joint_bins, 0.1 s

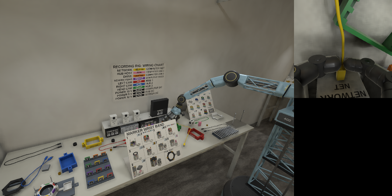R joints 76 83 31 54 -32 40 -55, 517 -793 825, 22 -9 -97, 97 9 21, 3, tips 0 -15 158, 30 114 166, 0 11 159, -30 114 165. Torso joints 690. Base. Camera 1389 232 1636, -43 -81 -39, -89 45 5

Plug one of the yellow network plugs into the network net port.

128 126 128 131 128 127 129 25 128 128 128 128 131 125 128 128 128 128 130 126 128 128 128 128
